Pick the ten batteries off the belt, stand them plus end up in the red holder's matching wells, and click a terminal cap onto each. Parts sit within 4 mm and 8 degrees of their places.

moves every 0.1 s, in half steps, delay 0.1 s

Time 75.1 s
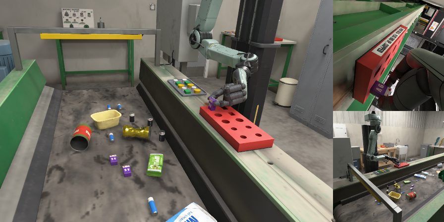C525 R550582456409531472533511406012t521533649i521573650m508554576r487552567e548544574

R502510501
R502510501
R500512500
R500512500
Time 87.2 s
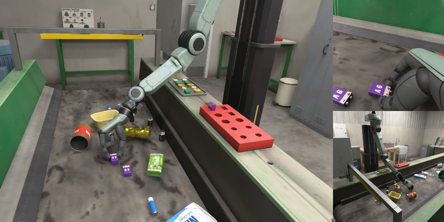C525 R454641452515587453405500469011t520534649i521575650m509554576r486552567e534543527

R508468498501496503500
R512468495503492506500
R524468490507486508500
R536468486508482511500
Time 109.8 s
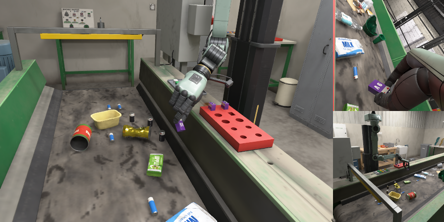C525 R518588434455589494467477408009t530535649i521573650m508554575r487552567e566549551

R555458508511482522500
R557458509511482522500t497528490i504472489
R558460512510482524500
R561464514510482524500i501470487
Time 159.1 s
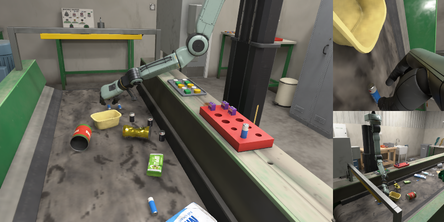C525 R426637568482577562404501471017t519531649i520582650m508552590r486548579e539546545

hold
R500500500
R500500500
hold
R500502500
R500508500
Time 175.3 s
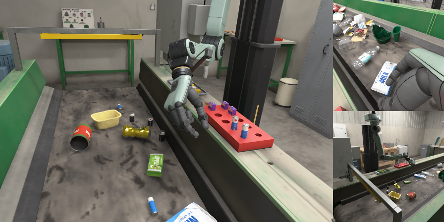C525 R524589403550580467428517433017t520531649i520581650m508553589r487548579e554546523

R450560479511528513500
R452560480511528513500
R450562479510528515500
R449564481509528517500
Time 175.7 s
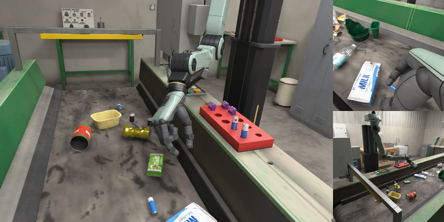C525 R513602399537586465416516449017t520531649i520581650m508553589r487548579e552544516

R450562483506526517500
R451560484505522519500
R455558486505520516500
R460554489503516515500
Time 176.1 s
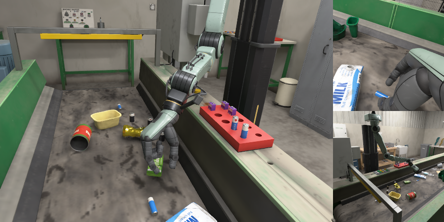C525 R501615395521591464407507465017t520531649i520581650m508553589r487548579e549541507

R469548494502512513500
R476540498501508510500
R486528501
R494516503501502503500
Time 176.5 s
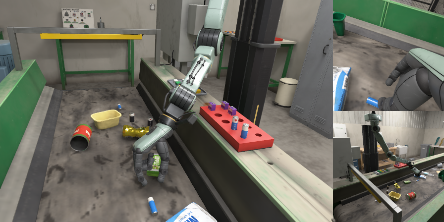C525 R495624394512593464404501471017t520531649i520581650m508553589r487548579e546537500

R499506502
hold
R500500500
hold
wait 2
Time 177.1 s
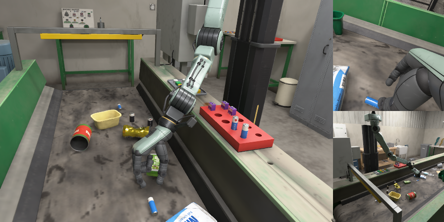C525 R495625394512593464404501471017t520531649i520581650m508553589r487548579e546536499

R500506500
R500518500e500518500
R500532500e501538503
R500542500e502544501
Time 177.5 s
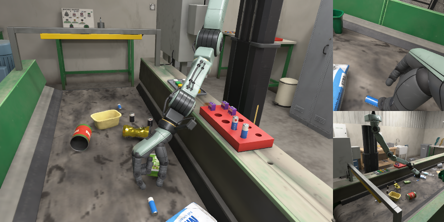C525 R495629394512593464404501471017t520531649i520581650m508553589r487548579e546540499

R500542500e500542500
R500532500e501538503
R500516500
hold
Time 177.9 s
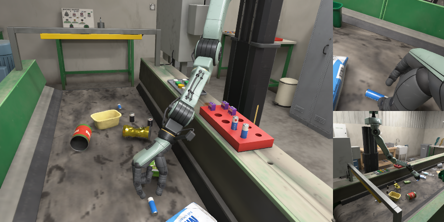C525 R495636394512593464404501471017t520531649i520581650m508553589r487548579e546548499

hold
hold
R502510501
R502518501
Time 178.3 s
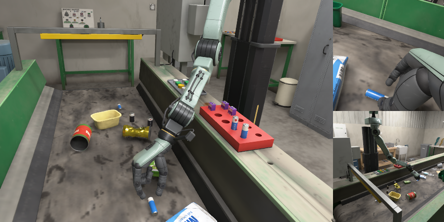C525 R495637394512593464404501471017t520531649i520581650m508553589r487548579e546547498

R500522500
R500524500
R499524502
R500518500
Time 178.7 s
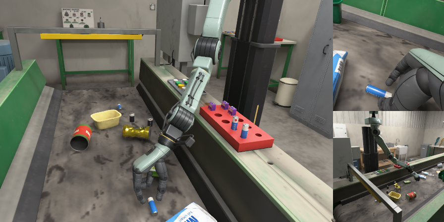C525 R495643394512593464404501471017t520531649i520581650m508553589r487548579e544544494

R502514501
R502512501
R500506500
hold
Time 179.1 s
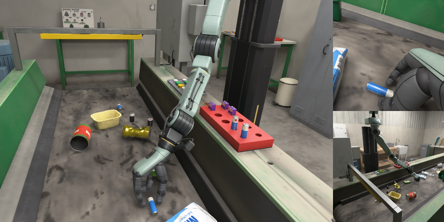C525 R495644394512593464404501471017t520531649i520581650m508553589r487548579e543542491

hold
R500506500t500501500i500498500
Rt500505500i501495500
R501506503t500505500
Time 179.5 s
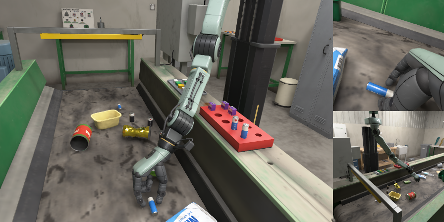C525 R495644394512593464404501471016t519531649i520579650m508553589r487548579e542542491

Rt500505500i500495500
Rt500506500i500495500
Ri500495500
Rt500507499i501495500
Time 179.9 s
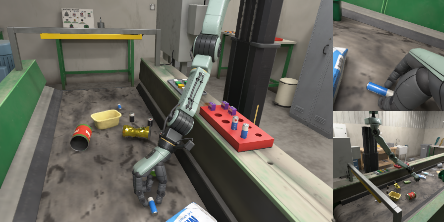C525 R495644394512593464404501471010t519533650i521572650m508553589r487548579e543542491

Rt500508499i501495500
Rt500509499i501495500
Ri501495500
R499506502t500508498i500495498
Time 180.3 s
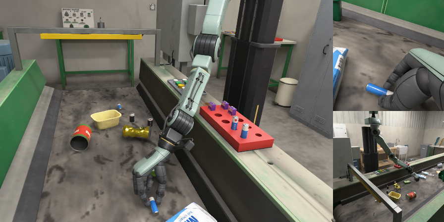C525 R495644394512593464404501471006t520535650i522569651m508553589r487548579e543542491

R499502502t500514496i501489496m500500497r500501497
R498498503t501521493i502484493m500499496r500500496
R499490502i503483493m500500496
R501482503t502514496i502487495m500500496r500500497
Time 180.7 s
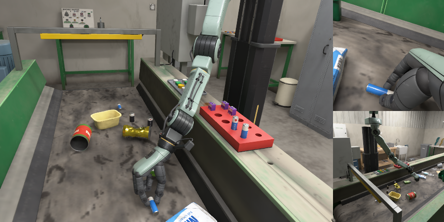C525 R495644394512593465404501471003t519538649i522568650m508552586r487548576e543544493

R503478502t502508498i501492497m500500496r500500497
R502478501m500500496r500500497
R498478499t502508498m500500496r500501497
R498486499m500500496r500501497
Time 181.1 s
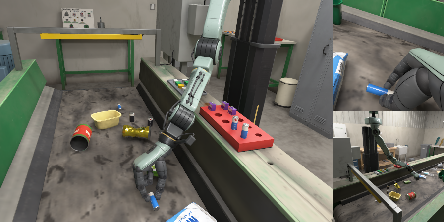C525 R495638394511593464404501471004t519538649i522569650m508553581r486549572e545546498

hold
Rm500501497r500501497
hold
hold
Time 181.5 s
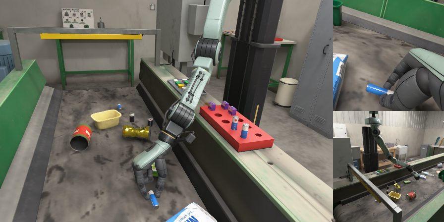C525 R495638394511593464404501471004t519538649i522569650m508554577r486550568e546547498

R500494500r500502499
R499486497499498502500
R503472495501496503500
R508460493503494504500
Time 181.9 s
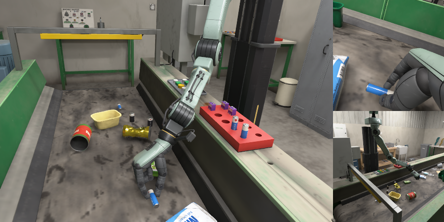C525 R495635394511593465405500470004t519538649i522569650m508554576r486552567e546548500

R516452493503490506500
R524448490506486510500
R532446488508480511500t502510497i502490497
R535448487507476513500t502512497i502488496
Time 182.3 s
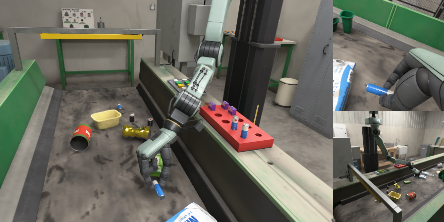C525 R500623392508595470409495459004t519538649i522569650m508554576r486552567e550550504

R537448486506476515500t502514496i502487495
R543452489505474516500t502515496i502485495
R542452491504474518500t503517495i503484494
R542456494504474518500t503518495i503483494
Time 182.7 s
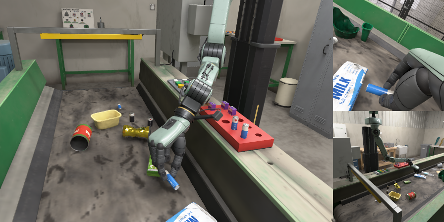C525 R510611390499597474422484440004t519538649i522568650m508554576r486552567e554553508

R544456495504476518500
R546458496504476518500
R546456496502476517500
R548456500502476517500t503516495i502484494
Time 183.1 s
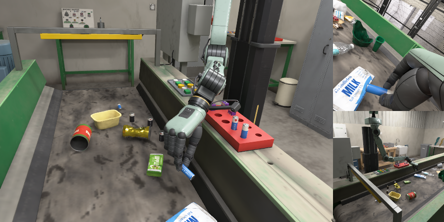C525 R518602389491597476435476428004t519538649i522568650m508554576r486552567e558554512

R548456500502476517500t503517495
R545456498501476519500i503483493
R544458499503476520500
R545460502503476520500t503518495
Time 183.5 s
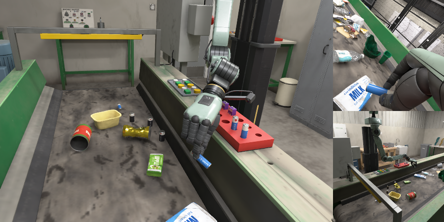C525 R528592389481595475454469417004t519538649i522568650m508554576r486552567e561556516

R546460503500476521500t503516495i502485494
R546462503500478521500t503517495i503484494
R545462505500478521500t503518495i503483494
R546460507500476521500t503517495i502485495
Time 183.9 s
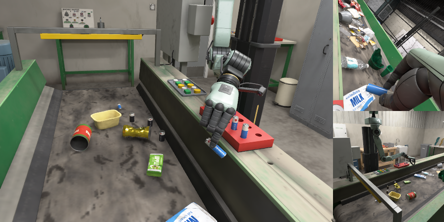C525 R538583389470591471475463411004t519538649i522568650m508554576r486552567e563557519

R548462508501478519500i502484494
R548464508500478521500t503518494i503483493
R548466508502478522500t503516495i503484494m500501499
R546468512502478522500t503517495
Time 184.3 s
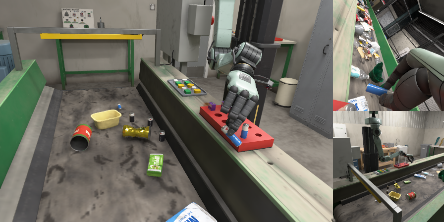C525 R550574391460584464500461408004t520538649i522568650m508554576r486552567e565558523

R546470512500478521500
R548472513500478521500
R547474515501480523500t503513497i502488496
R543478517501480523500t502508498i500493498
